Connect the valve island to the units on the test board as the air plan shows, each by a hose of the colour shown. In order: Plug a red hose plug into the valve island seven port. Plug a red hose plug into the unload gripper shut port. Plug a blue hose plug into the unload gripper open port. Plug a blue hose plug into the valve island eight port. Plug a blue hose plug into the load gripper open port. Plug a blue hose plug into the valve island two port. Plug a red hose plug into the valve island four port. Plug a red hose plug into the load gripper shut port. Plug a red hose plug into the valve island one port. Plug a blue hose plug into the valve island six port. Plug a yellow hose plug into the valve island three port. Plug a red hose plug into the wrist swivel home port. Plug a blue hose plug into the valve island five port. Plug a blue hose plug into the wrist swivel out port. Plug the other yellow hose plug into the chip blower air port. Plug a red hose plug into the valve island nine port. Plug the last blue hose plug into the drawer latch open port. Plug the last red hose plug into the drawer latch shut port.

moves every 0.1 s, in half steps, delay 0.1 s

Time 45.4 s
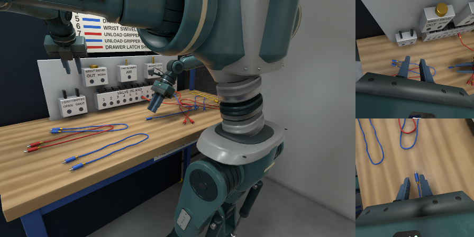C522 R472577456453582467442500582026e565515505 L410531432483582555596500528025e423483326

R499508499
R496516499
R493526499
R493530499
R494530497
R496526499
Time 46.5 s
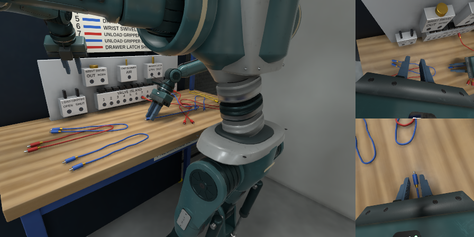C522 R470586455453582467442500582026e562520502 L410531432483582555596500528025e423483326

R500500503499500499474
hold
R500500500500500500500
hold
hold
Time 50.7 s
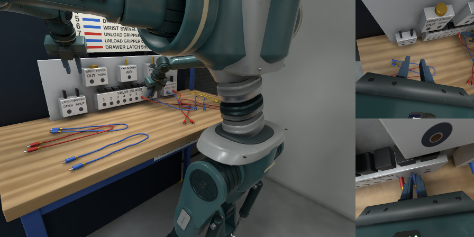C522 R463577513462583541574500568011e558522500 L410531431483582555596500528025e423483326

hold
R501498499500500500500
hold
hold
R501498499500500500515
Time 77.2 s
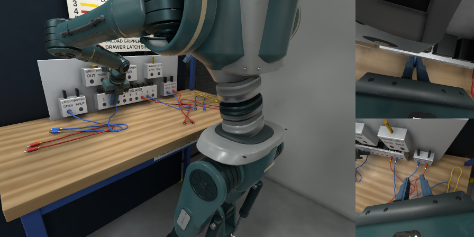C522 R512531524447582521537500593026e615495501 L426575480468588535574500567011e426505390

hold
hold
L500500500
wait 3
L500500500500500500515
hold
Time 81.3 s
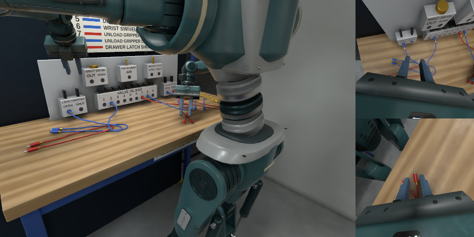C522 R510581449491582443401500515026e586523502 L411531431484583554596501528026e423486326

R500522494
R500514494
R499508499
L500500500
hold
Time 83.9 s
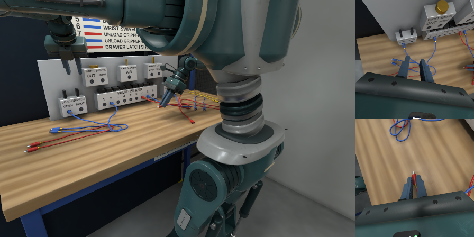C522 R482573462448582477460500592011e582526501 L411531431484583554596501528026e423487326

R417492538500576500500
R417490538503576500500
R421492536501576499500
R423494538500574500500
R425502538501570501500
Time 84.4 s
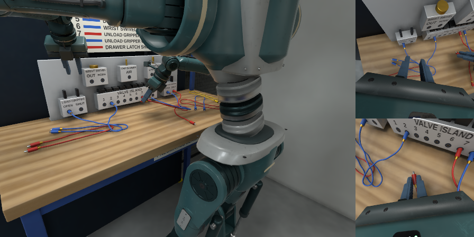C522 R460571472445582516528500596011e560535492 L411531431484583554596501528026e423487326

R432514539503560500500e413500450
R442524540501548499500e427492458
R456528536500532500500
R469528528500520500500
R481520518
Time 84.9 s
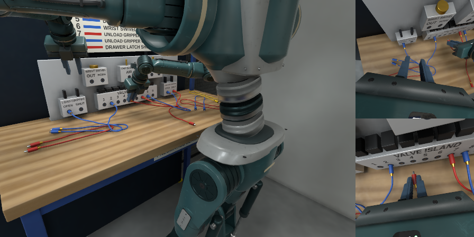C522 R444575483460582540571500571011e539535480 L411531431484583554596501528026e423487326

R489510512500504500500
R495504506
hold
hold
R500500500
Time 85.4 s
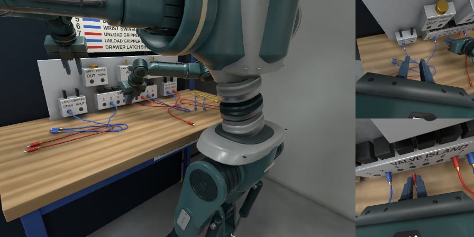C522 R441578485461582542574500567011e536535478 L411531431484583554596501528026e423487326

hold
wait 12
R497500506
R493500510
R491498513
R489498515
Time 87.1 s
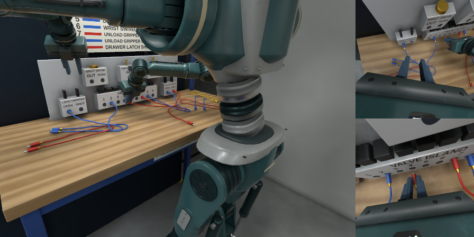C522 R440578487462582542574500567011e535535478 L411531431484583554596501528026e423487326

R488498516501500501500
R488498522504500501500
R484498526504500504500
R483498531
R484498529
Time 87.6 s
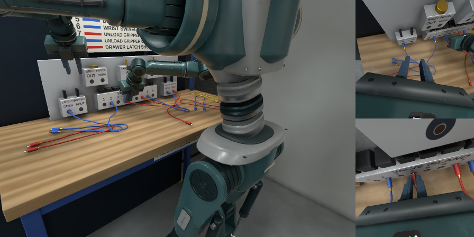C522 R438578489461582542573500568011e534533478 L411531431484583554596501528026e423487325

hold
R495498512504502501500
R501500501503502500500
R501500499
R501500499500500500500
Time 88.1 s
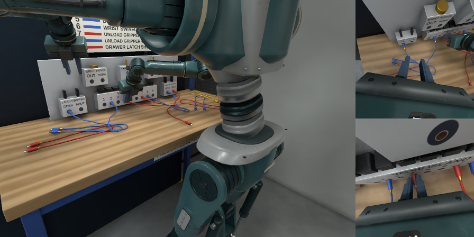C522 R438578489462582542574500568011e533533478 L410531431484583554596501528026e422487326

hold
hold
hold
hold
R501500499500500500515
hold
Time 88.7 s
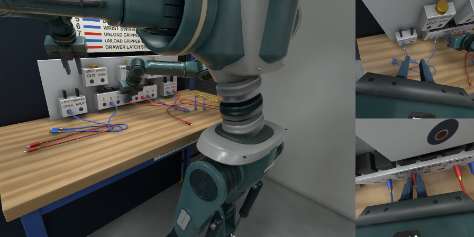C522 R438578489462582542574500568011e533533478 L411531431484583554596501528026e422487326

hold
hold
R503496500 L507502501499504499500
R506490497 L520506505496512499500
R512478492500498500500 L542512511491526498500
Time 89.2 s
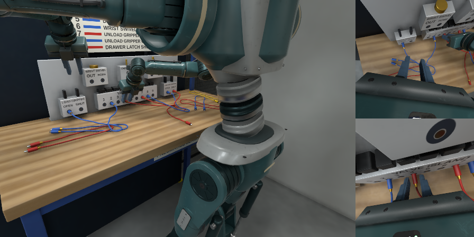C522 R438577489462582542574500568026e534533478 L412531431485583553597500526026e422487326

R521464489500494500500 L566520517487540496500
R535454494500492500500e531492534 L587528520483554498500e484492547
R554448509500490500500 L602534522479566500500
R572444525500486500500 L607534525480572501500
R587446541499484499500 L607536525483574504500
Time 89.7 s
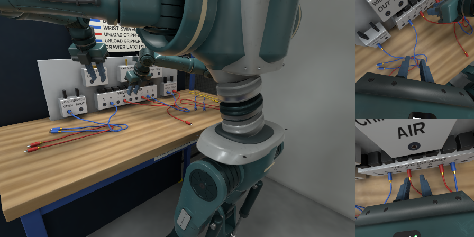C522 R448565489458582539569500573026e541532485 L433539436508591541598501479026e419486336

R596448552500484497500 L603538523486574506500
R599448555501484499500e557490530 L599538525490574505500e493506594
R600448556500484500500e610468549 L599540525493574502500e499508596
R600452556499482501500e620448549 L596538525496574502500
R603446559500484500500 L599538528501576499500
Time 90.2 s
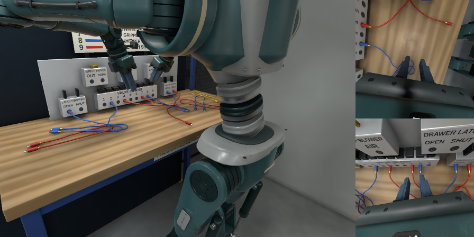C522 R474551503453582533557500582026e567529499 L461549442525595519562500421026e416488360

R600450556500484500500 L599540528503576494500
R598448556500484500500 L597538524504574490500
R598450556500484497500 L597538521502574486500
R590452549500484497500 L596538519501572482500e544542589
R576460542500486500500 L594538515498572479500e554542589
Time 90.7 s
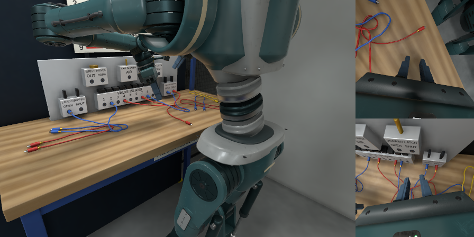C522 R501537518449582525544500590026e598515503 L488560449538592497495499400026e423497386

R555470531500490500500 L588538510496570478500e562548583
R535482521 L581542506493570478500e572550579
R519490512500498500500 L567542501492562482500
L551542498492552488500
R503500503 L534536496495538493500
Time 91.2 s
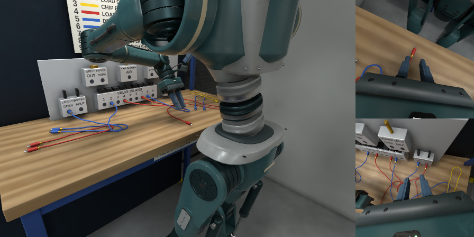C522 R512531524447582522538500593026e613506501 L510571451542584465437499422026e440510408

L515526495498524496500
L504516496500512497500
L501508499500504500500
hold
hold
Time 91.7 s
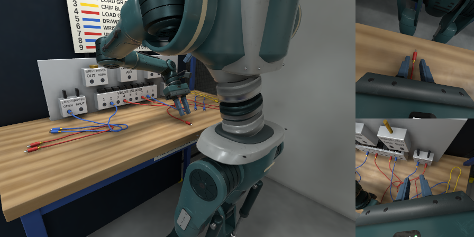C522 R512531524447582522538500593026e613506501 L513577450538582457425500434026e448514414

hold
L501506496501500501500
L505514491
L508524488501500501500
L509530487
L508530488501498501500
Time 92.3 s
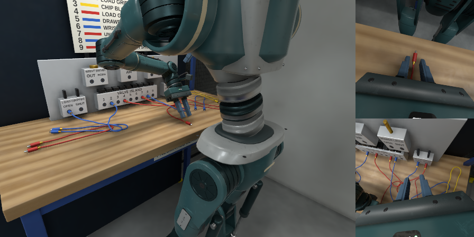C522 R512531524447582522538500593026e613506501 L514579448537583458425500433026e449516413

L507524490e500506497
L503516494501500501500
L501508499
hold
hold
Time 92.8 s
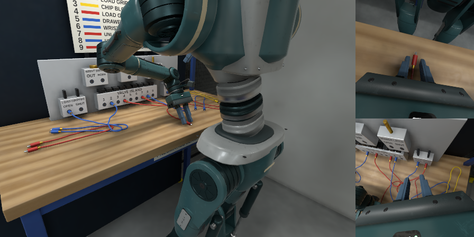C522 R512531524447582522538500593026e613506501 L515585446537583459426500433026e449518412

L500502500500500500474
hold
hold
hold
hold
hold
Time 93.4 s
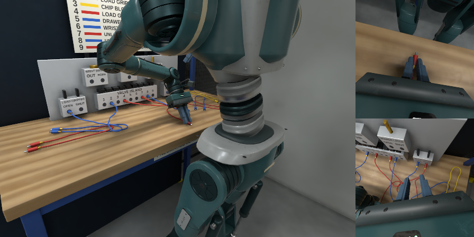C522 R512531524447582522538500593026e613506501 L516585446537583459426500433010e449518412

L499496499
L497486500500496500500
L492472503501490501500
L485458505501480501500
L471450506500468500500
L452448502499454499500
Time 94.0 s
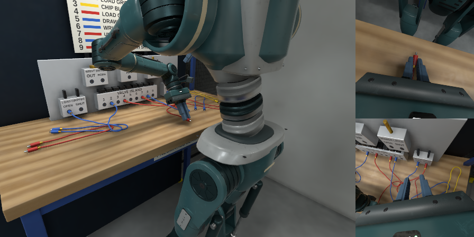C522 R512531524447582522538500593026e613506501 L514579447539584463431500427010e445515410

L433454499499442499500e424468426
L419464497500432500500
L412474496499426501500
L409480496497424500500
L408482497500424500500
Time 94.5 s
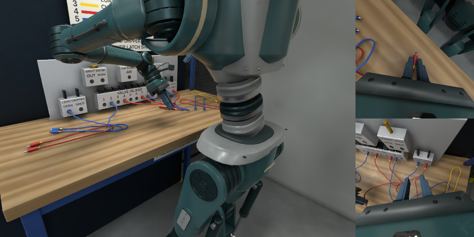C522 R512531524447582522538500593026e613506501 L495568447554584489481500402010e426508389

L408486497500426500500e465476395
L408488497499426501500e476474405
R500500500 L408490497499424501500e483474406
L408492495500424500500
L408494495501426501500
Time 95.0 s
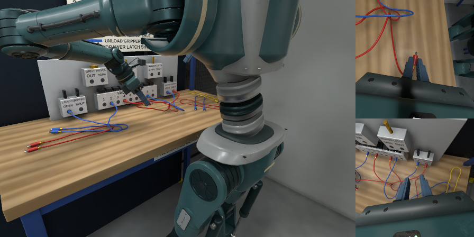C522 R512531524447582522538500593026e613506501 L470564446548583527550500413010e418502361

L408496497500424503500
L408498497499424501500
L406500496499424501500
L406502496499424501500
L409504496500424503500
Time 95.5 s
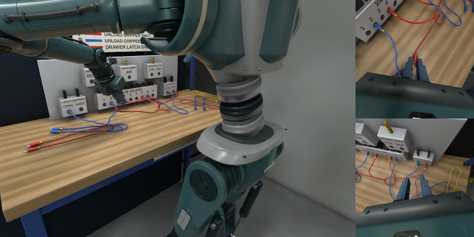C522 R512531524447582522538500593026e613506501 L445563445519583553594500466010e418499344

L408508495500424503500
L408512497500424503500
L409518499500426503500e498510520
L429514501500442503500e498512523
L466506499e500510508
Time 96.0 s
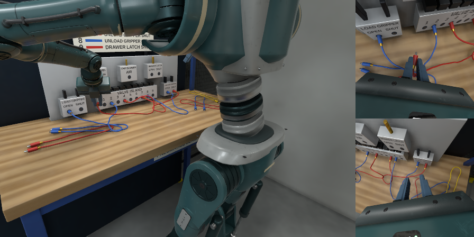C522 R512531524447582522538500593026e613506501 L420565445480582553594500535010e418501343

L494502500500494500500e500502503
hold
hold
hold
hold
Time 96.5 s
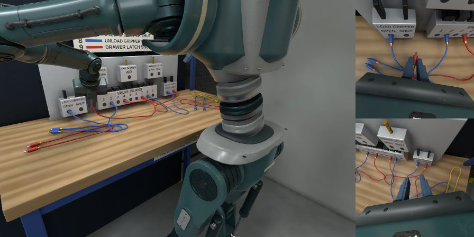C522 R512531524447582522538500593026e613506501 L416566445474582551589500546010e418502345

hold
L472518507500480500500
L447536517499460501500
L452540524499464501500
L466532526500478503500
L477522520501488501500
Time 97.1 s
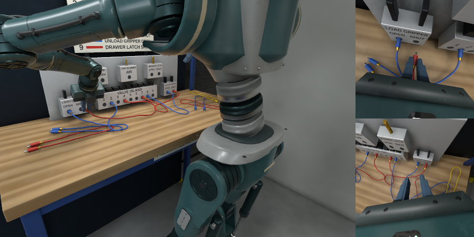C522 R512531524447582522538500593026e613506501 L407573449464582543577500564010e419507351

L486512512
L493506507500498500500
L497502503
hold
hold
hold
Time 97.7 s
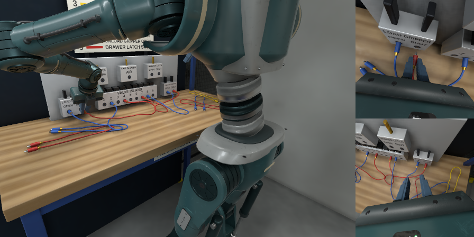C522 R512531524447582522538500593026e613506501 L404575452462582542574500567010e419509356

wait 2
L496498502499500499500
L493498505
L490498508499500499500
L489500512
L488500513
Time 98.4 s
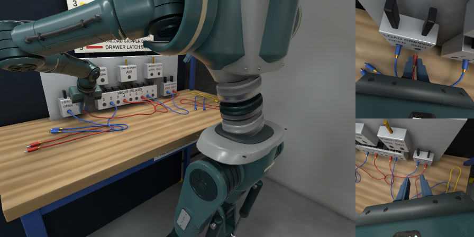C522 R512531524447582522538500593026e613506501 L402575453463583541574500567010e419509357

L487498515501500501500
L484496515503500503500
L480494519504500504500
L474494522
L471492525505500507500e499494516
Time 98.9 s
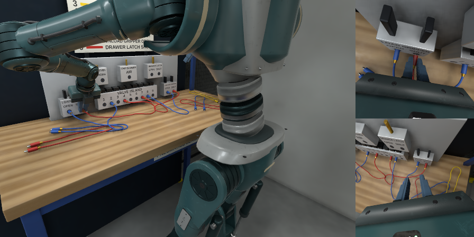C522 R512530524447582522538500593026e613506501 L401575455463583541574500567010e419509360

L476494521
L477494520
L485496511504500504500
L496498502501500501500
L497500500
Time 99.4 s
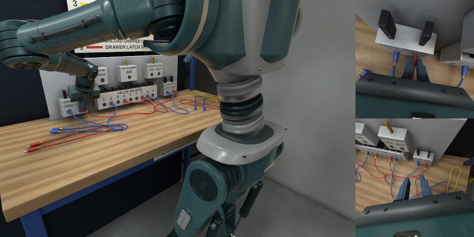C522 R512531524447582522538500593026e613506501 L400575456463584541574500567010e419508361

hold
hold
L496500502500500500515
hold
hold
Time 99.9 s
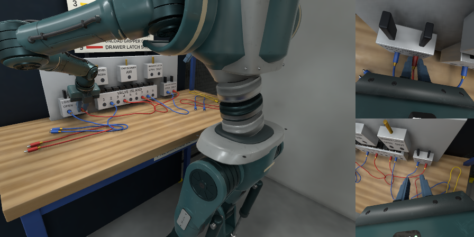C522 R512531524447582522538500593026e613506501 L399575456463583541574500567019e419508361

hold
L503496497500498500500
L505490494500496500500
L508478488501492501500
L512468478501484501500
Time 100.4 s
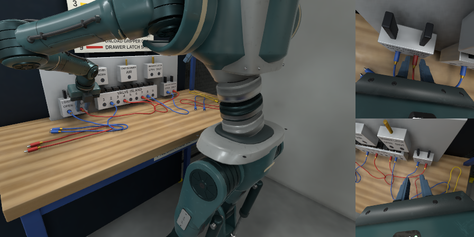C522 R512531524447582522538500593026e613506501 L400574455462583540573500569025e419508360

L512466460500474500500
L504470439500460500500
L496482418500446503500
L488496403500436503500e500494467
L482504392500430503500
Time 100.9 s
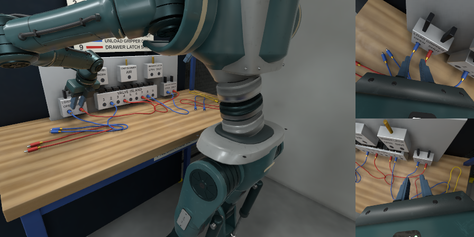C522 R512531524447582522538500593026e613506501 L401567439450583525544500590025e418506353

L479506386499428501500
L479508384497426503500
L479508386499426504500
L481512390497428503500
L479516395499428501500
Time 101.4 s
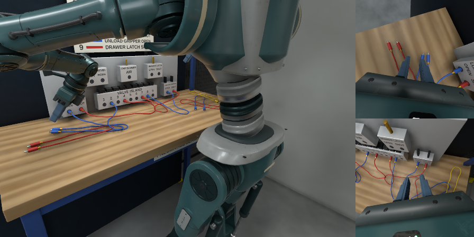C522 R512531524447582522538500593026e613506501 L395569409444582488478499598025e419506343

L482520410499436501500
L484526431499448501500e502502491
L489526458499464501500
L493520480499478501500
L495514493499490501500
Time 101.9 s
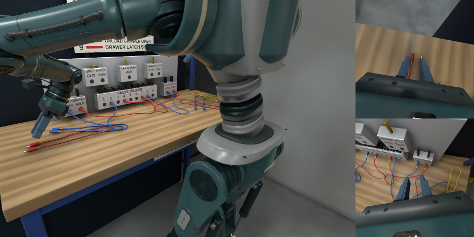C522 R512531524447582522538500593026e613506501 L391575391456582463435500576025e421507339

L499508499500496500500
hold
L499500501
hold
hold
hold
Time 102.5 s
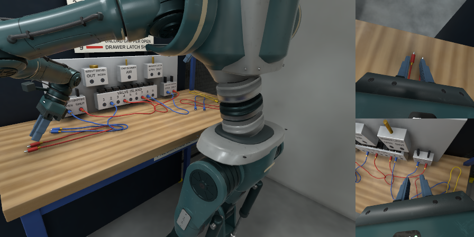C522 R512531524447582522538500593026e613506501 L390577390457582461433500574025e421509340

L500506497
L497514494
L495524490
L495530490501500499500
L495528493
L496522496
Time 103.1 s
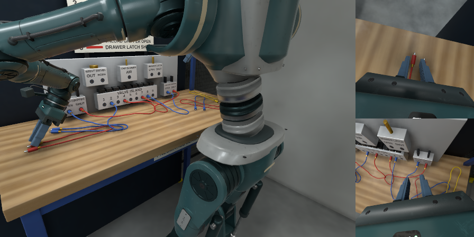C522 R512531524447582522538500593026e613506501 L389582389458582462433500574025e421510339

L499516499
L500508497
hold
hold
hold
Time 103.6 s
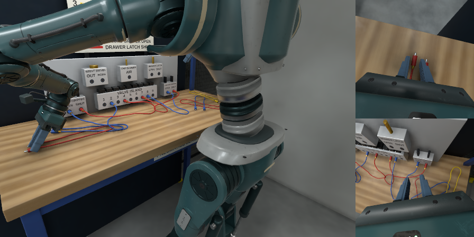C522 R512531524447582522538500593026e613506501 L389585388458582462433500574025e422511339

hold
L499500501500500500474
hold
L500500500
hold
hold
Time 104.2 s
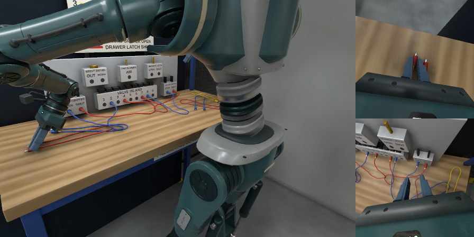C522 R512531524447582522538500593026e613506501 L389585388458582462433500574011e422511339

hold
L500496500500502500500
L501486501500504500500
L505472507500508500500
L511458515503514497500
L521448533505522491500
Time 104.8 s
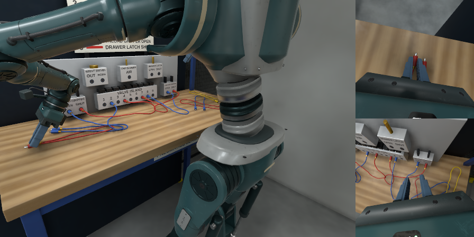C522 R512531524447582522538500593026e613506501 L389581389456582464436500577011e421510338

L534444552508532485500
L546450574510540480500e492476509
L557460589512546475500
L566468600510552474500
L570476604506556478500
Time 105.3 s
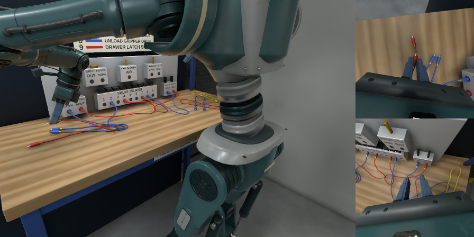C522 R512531524447582522538500593026e613506501 L402567407461591487468500595011e420504339

L569482606503558484500
L566486609501562493500e494506573
L561492612502564504500e497506578
L554498614504564514500e502510581
L548508614508562521500e508514577
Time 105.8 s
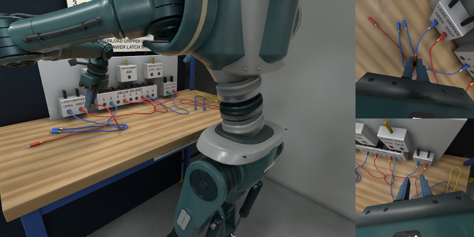C522 R512531524447582522538500593026e613506501 L420563436465593509525500597011e418506356

L542518611514558523500e513518569
L529530602515552522500e514520550
L511540586514544518500
L495544565510534509500
L484542545507524504500
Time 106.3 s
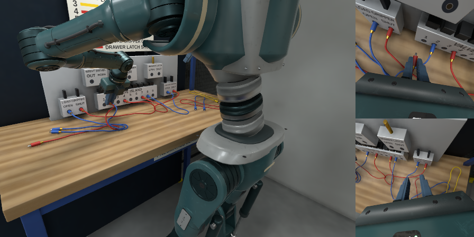C522 R512531524447582522538500593026e613506501 L428570463458583537567501574011e422511373

L480530528503514503500
L484518515501506501500
L489508509
L494504503
hold
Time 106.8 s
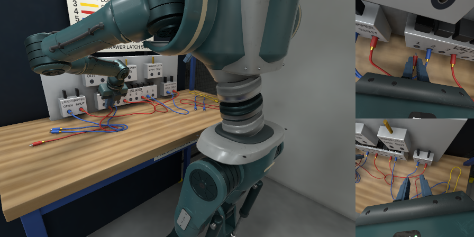C522 R512531524447582522538500593026e613506501 L424575470461582543574500568011e423514375

L499500499
hold
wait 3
L496498502499502499500
L493496502497502497500
L490496505
